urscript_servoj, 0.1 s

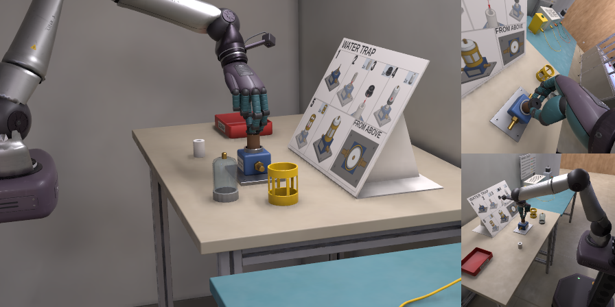R joints -37 36 -36 84 -18 65 95, 583 1 114, -1 0 -100, 17 -99 0, 19, tips 16 29 124, 24 63 125, 4 64 126, -10 42 57, -22 42 51. Torso joints 598. Base. Camera 137 -1566 494, 23 94 -26, 97 -25 -3
servoj([-0.6416, 0.6292, -0.6276, 1.4575, -0.3229, 1.1398, 1.6498])
rq_move(204)
set_thumb([0.016, 0.029, 0.124])
set_index([0.024, 0.063, 0.125])
set_middle([0.004, 0.064, 0.126])
set_ring([-0.010, 0.042, 0.057])
set_little([-0.022, 0.042, 0.051])
set_torso([0.598])
set_base([0.000, 0.000, 0.0000])

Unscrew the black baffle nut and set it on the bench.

servoj([-0.6320, 0.5187, -0.5881, 1.5966, -0.4095, 0.9042, 1.4420])
rq_move(243)
set_thumb([0.018, 0.057, 0.113])
set_index([0.022, 0.050, 0.120])
set_middle([0.005, 0.047, 0.118])
set_ring([-0.011, 0.042, 0.056])
set_little([-0.021, 0.042, 0.051])
